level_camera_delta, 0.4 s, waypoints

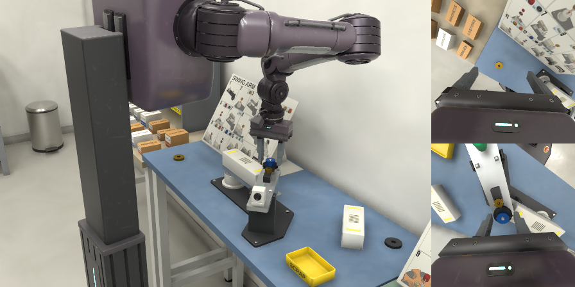R 153 591 1234, 0 100 0, -89 0 45, 46. L -90 519 1682, 0 100 0, 86 0 -51, 110. Base. Camera 772, 0 40 92, 100 1 0

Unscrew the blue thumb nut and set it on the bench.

R500500500500500500454 L500500500 B500500500
